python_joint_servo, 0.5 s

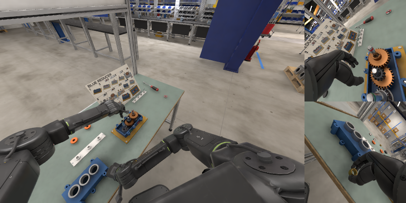R joints 42 12 -103 105 7 -62 60, 287 122 888, 0 0 -100, 62 78 0, 18, tips 13 24 104, 20 54 105, 5 55 105, -8 34 49, -18 34 44. L joints 72 17 -97 72 45 -48 58, 620 16 983, 0 1 -100, -96 29 0, 36, tips 12 -15 105, 20 -64 105, 6 -64 105, -8 -33 56, -18 -33 50. Torso joints 891. Base. Head -20 45. Camera 131 -27 1562, 66 -24 -71, -34 -94 0
right.servo_j([0.741, 0.212, -1.802, 1.827, 0.118, -1.077, 1.045])
right.gripper.move(0.018)
right.move_thumb(0.013, 0.024, 0.104)
right.move_index(0.020, 0.054, 0.105)
right.move_middle(0.005, 0.055, 0.105)
right.move_ring(-0.008, 0.034, 0.049)
right.move_little(-0.018, 0.034, 0.044)
left.servo_j([1.257, 0.300, -1.701, 1.252, 0.778, -0.839, 1.005])
left.gripper.move(0.036)
left.move_thumb(0.012, -0.015, 0.105)
left.move_index(0.020, -0.064, 0.105)
left.move_middle(0.006, -0.064, 0.105)
left.move_ring(-0.008, -0.033, 0.056)
left.move_little(-0.018, -0.033, 0.050)
torso.move(0.891)
base.move(0.000, 0.000, 0.000)
head.move(-0.352, 0.793)

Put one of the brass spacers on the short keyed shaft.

right.servo_j([0.760, 0.216, -1.784, 1.883, 0.146, -1.126, 1.033])
right.gripper.move(0.003)
right.move_thumb(0.013, 0.036, 0.101)
right.move_index(0.019, 0.050, 0.104)
right.move_middle(0.005, 0.050, 0.103)
right.move_ring(-0.009, 0.036, 0.047)
right.move_little(-0.018, 0.035, 0.042)
left.servo_j([1.257, 0.298, -1.701, 1.250, 0.778, -0.840, 1.005])
left.move_middle(0.006, -0.063, 0.105)
left.move_little(-0.017, -0.033, 0.049)
